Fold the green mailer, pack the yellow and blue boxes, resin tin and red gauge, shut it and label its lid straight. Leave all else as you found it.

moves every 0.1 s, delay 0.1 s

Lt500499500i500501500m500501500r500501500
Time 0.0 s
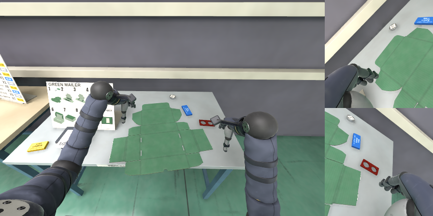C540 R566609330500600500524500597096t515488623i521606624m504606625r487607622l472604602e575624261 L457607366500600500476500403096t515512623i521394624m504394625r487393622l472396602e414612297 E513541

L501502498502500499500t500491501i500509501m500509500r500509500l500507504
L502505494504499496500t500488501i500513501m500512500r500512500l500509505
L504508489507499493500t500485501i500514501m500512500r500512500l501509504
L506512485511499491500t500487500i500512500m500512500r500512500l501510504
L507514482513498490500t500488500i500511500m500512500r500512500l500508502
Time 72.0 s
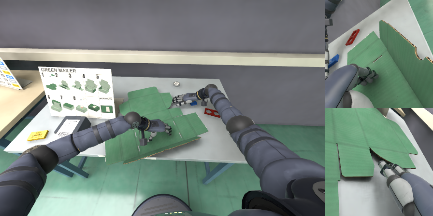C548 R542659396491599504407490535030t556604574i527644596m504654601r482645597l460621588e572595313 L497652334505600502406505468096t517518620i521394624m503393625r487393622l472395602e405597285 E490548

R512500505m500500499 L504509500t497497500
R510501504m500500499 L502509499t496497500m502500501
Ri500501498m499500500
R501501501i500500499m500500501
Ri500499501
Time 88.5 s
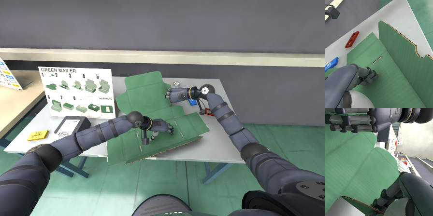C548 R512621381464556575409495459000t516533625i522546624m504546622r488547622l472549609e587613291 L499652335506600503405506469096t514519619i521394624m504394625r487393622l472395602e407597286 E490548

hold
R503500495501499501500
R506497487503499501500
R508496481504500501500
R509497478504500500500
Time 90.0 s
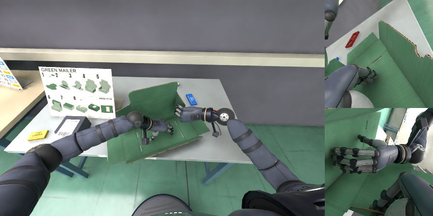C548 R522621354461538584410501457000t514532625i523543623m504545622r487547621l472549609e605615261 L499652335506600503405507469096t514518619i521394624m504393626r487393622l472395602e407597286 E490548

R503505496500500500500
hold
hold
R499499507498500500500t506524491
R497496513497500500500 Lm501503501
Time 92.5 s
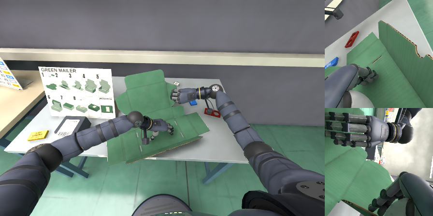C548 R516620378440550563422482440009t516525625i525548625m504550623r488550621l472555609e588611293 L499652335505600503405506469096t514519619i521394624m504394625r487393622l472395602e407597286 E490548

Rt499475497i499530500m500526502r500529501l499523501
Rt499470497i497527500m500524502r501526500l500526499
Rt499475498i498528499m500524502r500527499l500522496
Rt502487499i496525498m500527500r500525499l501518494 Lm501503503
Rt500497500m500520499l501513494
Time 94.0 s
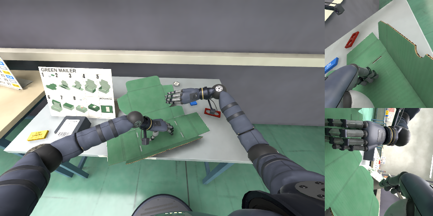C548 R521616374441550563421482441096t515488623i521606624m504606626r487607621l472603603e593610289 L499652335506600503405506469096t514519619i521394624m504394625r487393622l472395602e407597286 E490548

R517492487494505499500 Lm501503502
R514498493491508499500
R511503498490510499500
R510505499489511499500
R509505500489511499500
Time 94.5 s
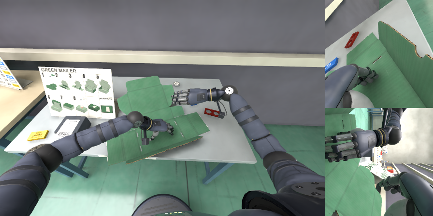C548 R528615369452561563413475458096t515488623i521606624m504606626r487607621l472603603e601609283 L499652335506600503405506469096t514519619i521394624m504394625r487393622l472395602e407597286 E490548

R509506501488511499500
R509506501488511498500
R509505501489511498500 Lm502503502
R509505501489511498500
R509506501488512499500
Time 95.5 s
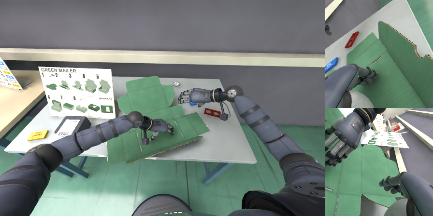C548 R539621367480587544404473510096t515488623i521606624m504606626r487607621l472603603e609603280 L499652335506600503405506469096t514519619i521394624m504394625r487393622l472395602e407597286 E490548

R510506502488512498500
R509506502489511498500
R509506502489511498500
R510506502488511499500
R510507502488511499500 Lt501498501
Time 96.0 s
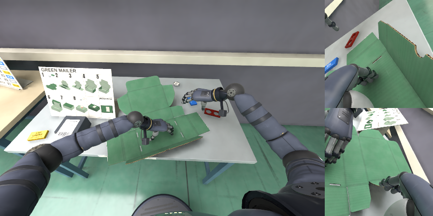C548 R545624367490596527409481535096t515488623i521606624m504606626r487607621l472603603e611600282 L499652335506600503405506469096t514519619i521394624m504394625r487393622l472395602e407597286 E490548

R509509501489512500500
R509511499489512501500
R509514497489511503500
R510516496490511504500
R509517495490512504500
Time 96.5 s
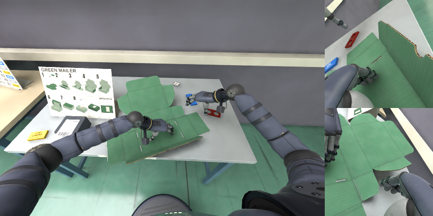C548 R549630365491599509419487558096t515488623i521606624m504606626r487607621l472603603e611600280 L499652335506600503405506469096t515519619i521394624m504394625r487393622l472395602e407597286 E490548

R509517494490512504500 Lt500498501
R508518495490512505500
R508520495490512505500
R506526497491511505500
R505530499491510505500
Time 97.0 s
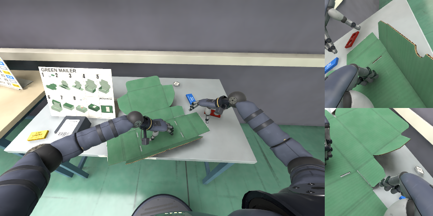C548 R553640361482598494436493576096t515488623i521606624m504606626r487607621l472603603e612603275 L499652335506600503405506469096t514519619i521394624m504394625r487393622l472395602e407597286 E490548

R503529501493507504500
R502523502495505503500
R501515501
hold
R500501502500500500500
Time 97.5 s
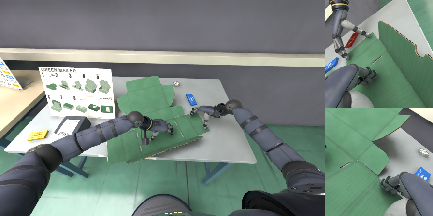C548 R554650360477597488442496582096t515488623i521606624m504606626r487607621l472603603e609606274 L499652335506600503405506469096t514519619i521394624m504394625r487393622l472395602e407597286 E490548

hold
Lm502502502
hold
hold
R500501501
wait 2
R500501502
hold
R500503501 Lm501502502
R499505501
R499507501
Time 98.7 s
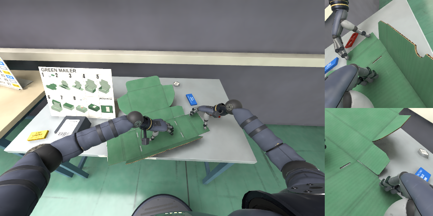C548 R554650360477597488442496582096t515488623i521606624m504606626r487607621l472603603e609606274 L499652335506600503405506469096t514519619i521394624m504394625r487393622l472395602e407597286 E490548

R499508501
R499510500m500501500 Lm501502502
R498512499
R498513499m500502500
R498515499
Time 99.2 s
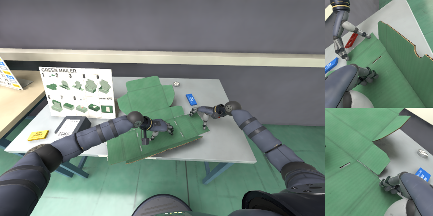C548 R553651361476597491443494582096t515486622i521606624m504605625r487607621l472603603e609607274 L499652336506600503405506469096t514519619i521394624m503393625r487393622l472395602e407598286 E490548

Lm503503502
R498516498t500503501m499504501
hold
Rt500504501
Rm500505501
Rt501505502m500506501 L499516499
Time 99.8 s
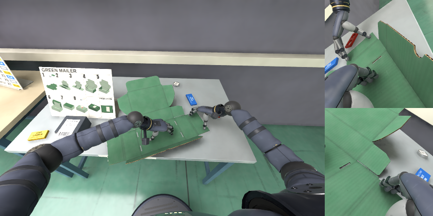C548 R553651361477597491443494582096t514485622i521606624m504604625r487607621l472603603e609607275 L499652336506600504405506469096t514518619i521394624m503393625r487393622l472395602e407598287 E490548

Lt502498501
R498517498t501506502m500506501
Rm500506500
R499517499t501506502 L499511499m503504502
R500517499m499506500 L499501499
R500517499t501507502 L500487500t502499501m504504502
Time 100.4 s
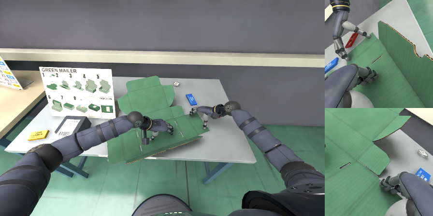C548 R553651361477597491443494582096t515486622i521606624m505607625r487607621l472603603e609607274 L499652335505600503405506469096t514517619i521394624m504392626r487393622l472395602e407597287 E490548

L501470502t501499501m503505501
Rt500508502m497505500 L499464504498499500500t500497502m499499499
L494471505496496498500t499497502m497497498
Rt499509503m496504500 L488481507493492496500
L483490507492489494500t500498501
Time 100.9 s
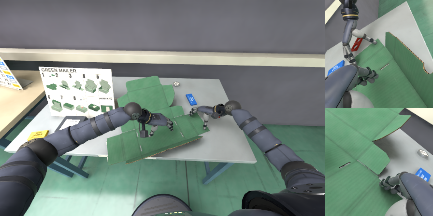C548 R553651361477597490442494581096t516486622i521606624m506607625r487607621l472603603e609607274 L497637335505600498406505465096t515514622i521394624m505395626r487393622l472395602e403591288 E490548

Rm496503500 L481495507491488493500
Rm496503500 L480497508491488493500
Rt499509502m496503500 L480497508491487494500
Rt499510503 L481498507491487494500
Rm495502501 L481498507491487493500
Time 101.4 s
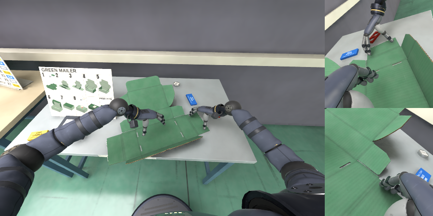C548 R553651361476597490442494581096t516486622i521606624m505607625r487607621l472603603e609607274 L487633337520597485418508444096t515512623i521394624m504394625r487393622l472395602e395592281 E490548

R500517499t498511503 L480497508491487493500e486497488
L479497508490488493500
L479498507490488493500
L480499507491487494500
Rt498511503m495501501 L480497507491487494500
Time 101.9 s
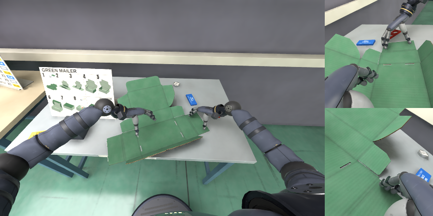C548 R553651361476597490442494581096t515486623i521606624m504608625r487607621l472603603e609607274 L475631340538589476437506423096t515512623i521394624m504394625r487393622l472395602e388592275 E490548

L480498507491487493500
Rt498512503 L480498507491487493500
L480498507491488493500
Rm496500500 L481498506491488493500
L481498506491487494500
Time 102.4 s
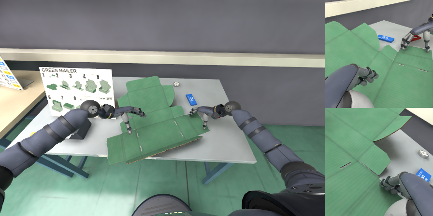C548 R553651361476597490442494581096t515486623i521606624m504608625r487607621l472603603e609607274 L466628341554580473455500411096t515512623i521394624m504394625r487393622l472395602e383591268 E490548

Rt499513503 L481497507491487494500
L481497506491488493500
Rm496499501 L481497506491488493500
Rt499514504 L481498506491487493500
Rm496499502 L481498506491487493500
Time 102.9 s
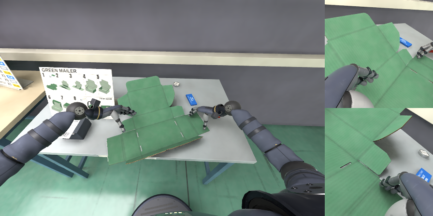C548 R553651361477597490442495581096t515486622i521606624m504608625r487607621l472603603e609607275 L456625343570567476477489403096t515512623i521394624m504394625r487393622l472395602e378590261 E490548

Rt499515504 L480498506491488494500
Rm496498502 L481498506491488494500
L481498506491487493500e491492491
L481498506490487493500
L483498506492489494500
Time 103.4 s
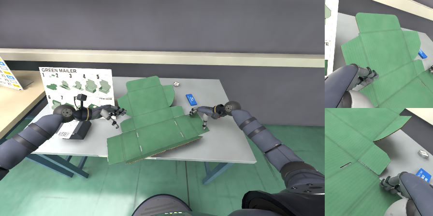C548 R553651361476597490442494581096t515487623i521606624m504608625r487607621l472603603e609607274 L445622345583554485499474403096t515512623i521394624m504394625r487393622l472395602e373586255 E490548

Rt498514503m496497501 L487499505494492495500
L493501504496495497500
hold
Rt498515504m496497502 L500502503499499500500
Rt498516504
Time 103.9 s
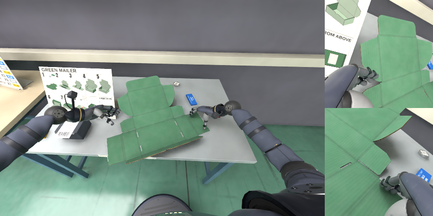C548 R553651361477597490442494581096t515486623i521606624m504607625r487607621l472603603e609607275 L440621346587548490507467406096t515512623i521394624m504394625r487393622l472395602e372585253 E490548

Rm496496502
hold
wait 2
Rt498516504
Rm496495502 L501503504499499500500
L499507506497497498500
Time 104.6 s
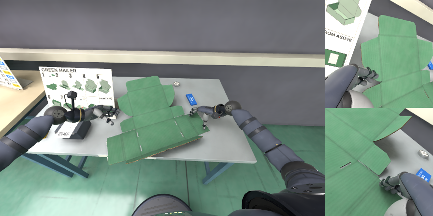C548 R553651361476597490442494581096t515488623i521606624m504608625r487607621l472603603e609607274 L440621346587548491508466406096t515512623i521394624m504394625r487393622l472395602e372585253 E490548

Rm496495501 L497512509495494496500
L495516511494490494500
Rt498516503m496494501 L494518513493488493500
L493520513492488493500
L494519513492488493500
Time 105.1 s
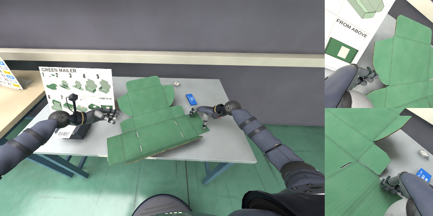C548 R553651361477597490442494581096t515487623i521606624m504607625r487607621l472603603e609607275 L437628351593537502520455413096t515512623i521394624m504394625r487393622l472395602e374589253 E490548

L495519512493488493500
Rm497494502 L499517513494490494500
L507511515495493496500
L517506517497496498500
Rt498518504 L524503518
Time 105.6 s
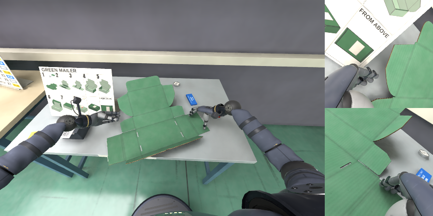C548 R553651361477597490442495581096t515487623i521606624m504607625r487607621l472603603e609607275 L441634359595529513528444422096t515512623i521394624m504394625r487393622l472395602e378592257 E490548

Rm497493503 L525502516
L520501514
L513501510
hold
Rt498518504
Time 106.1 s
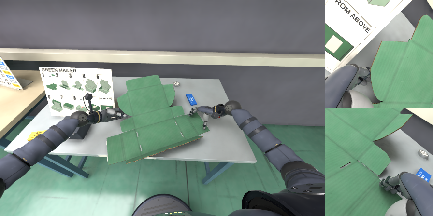C548 R553651361476597490442494581096t515487623i521606624m504607626r487607621l472603603e609607274 L448634363595529513528444422096t515512623i521394624m504394625r487393622l472395602e381594263 E490548

Rm496492502 Li500501500
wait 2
Li501501500
Rm497492501 L501503505i501500500
Rt497519504 L501504506i500501500
Li500502501
Li500504501
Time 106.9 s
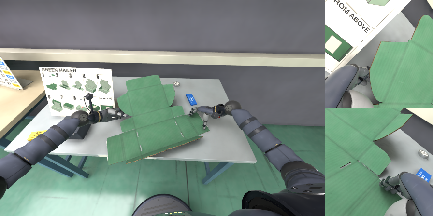C548 R553651361476597490442494581096t515487623i521606624m504607625r487607621l472603603e609607274 L448634363595529513528444422096t515512623i521396624m504394625r487393622l472395602e382594263 E490548

Rm497492502 Li500505502
Rm497491502 L501502503i500505501
Li500505501
hold
Li500496500
hold
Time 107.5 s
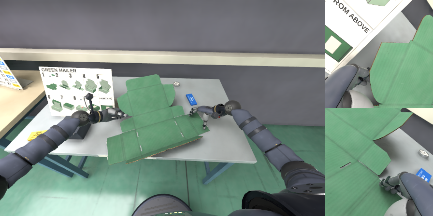C548 R553651361477597490442494581096t515487623i521606624m504607625r487607621l472603603e609607275 L448634363595529513528444422096t515512623i521401626m504394625r487393622l472395602e382594263 E490548

Rm497491503 Li500494498
Rm497490503 Li500495498
Rt497520504 Li500495498
hold
L501499503i500494498
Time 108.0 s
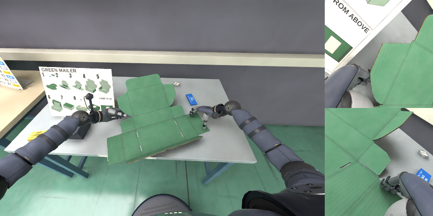C548 R553651361476597490442494581096t515488623i521606624m504607625r487607621l472603603e609607274 L448634363595529513528444422096t515512623i521397625m504394625r487393622l472395602e382594264 E490548

L501495503500500501500i500497499
L502490500502500502500
L503486496504501503500e490488496
L505481492505502505500
Rm497490502 L505478489506502505500
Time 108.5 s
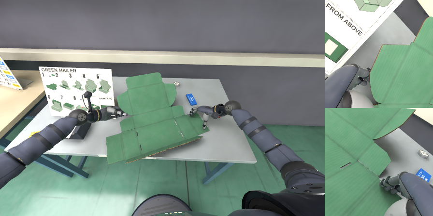C548 R553651361476597490442494581096t515488623i521606624m504607625r487607621l472603603e609607274 L449627361594532514530450418096t515512623i521394624m504394625r487393622l472395602e378589262 E490548

L507477485506502505500
L509476482506501506500
L510478480507501506500
Rm497490502 L511481479507502506500
Rt497519504 L511485477506502506500i501501500
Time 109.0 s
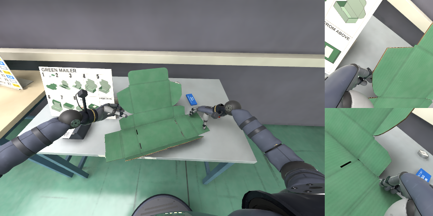C548 R553651361476597490442494581096t515488623i521606624m504607625r487607621l472603603e609607274 L453615349590541517532465412096t515512623i521393624m504394625r487393622l472395602e372583254 E490548

L512489476506502506500
L512493474506501505500
L512496472505501504500
L513500471504501504500i500502501
L514503472504501503500
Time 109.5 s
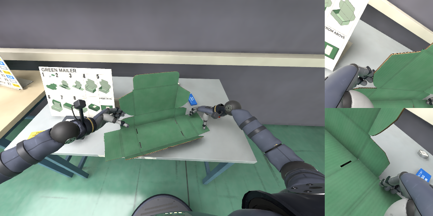C548 R553651361476597490442494581096t515488623i521606624m504607625r487607621l472603603e609607274 L458611333586547520533478408096t515512623i522393623m504393625r487393622l472395602e369584244 E490548

Rt497518504 L511504482
Rm497490501 L506503494
Rm497489501 Li499503500
Rt497517503 Li499504501m500502500
Rt497517503 Li499505501
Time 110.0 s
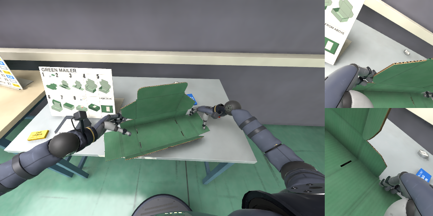C548 R553651361476597490442494581096t515488623i521606624m504606625r487607621l472603603e609607274 L461611327586547521533480408096t515512623i521394624m504393625r487393622l472395602e369585241 E490548

Rt497517503m497490502 Li499506502m500502501
Li499508502
hold
Li500508502m501501500
Rm497490503 Li500507502
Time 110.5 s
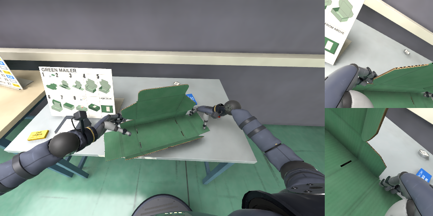C548 R553651361477597490442495581096t515487623i521606624m504606625r487607621l472603603e609607275 L461611328586547521533480408096t515512623i520400625m504395626r487393622l472395602e369585241 E490548

Rt498517504 Li500507502m501500500
Lm500499500
Rt498517504 Li501506501
hold
L502501503500500501500
